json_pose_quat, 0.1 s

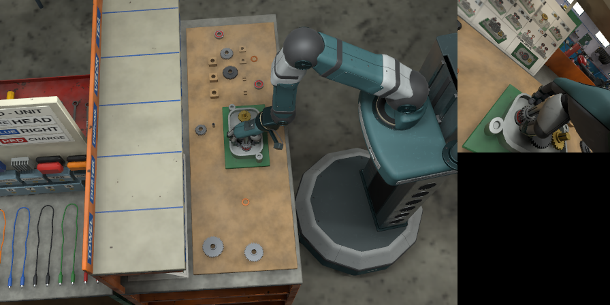R 481 -99 77, 0 0 -100, 96 -26 0, 44, tips 15 19 124, 23 73 125, 6 84 127. Camera 603 628 1827, -3 -37 -93, -98 19 -4
{"arm": {"position": [0.481, -0.099, 0.077], "rotation": [0.000, 0.795, 0.606, 0.000], "gripper": 0.044, "thumb": [0.015, 0.019, 0.124], "index": [0.023, 0.073, 0.125], "middle": [0.006, 0.084, 0.127]}}

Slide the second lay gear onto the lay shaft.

{"arm": {"position": [0.481, -0.099, 0.078], "rotation": [-0.001, 0.795, 0.607, 0.001], "gripper": 0.039, "thumb": [0.015, 0.020, 0.124], "middle": [0.006, 0.074, 0.125]}}
